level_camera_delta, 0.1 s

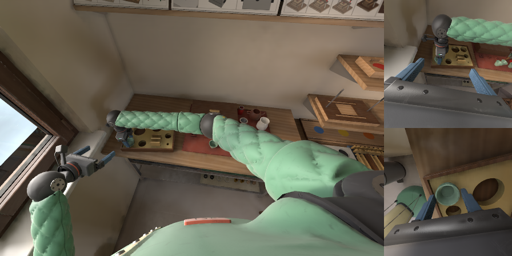R -386 805 520, 1 100 0, 2 0 100, 62. L -390 579 319, 19 50 84, 98 0 -22, 110. Base. Head -13 52. Camera 865, 0 79 61, 100 0 0

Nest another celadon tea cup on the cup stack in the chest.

R500488500 L500500500 E501500
